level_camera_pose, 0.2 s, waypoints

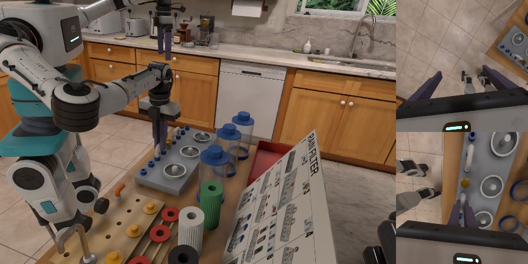R -106 462 748, 0 100 1, 93 1 -37, 11. L -145 241 1205, 0 100 0, 35 0 -94, 128. Base. Camera 536, 3 47 88, 100 -5 0
R473615437500600501593501463011 L464560551500600500535500406128 B500500500

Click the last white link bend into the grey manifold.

R473615437500600500593500463034
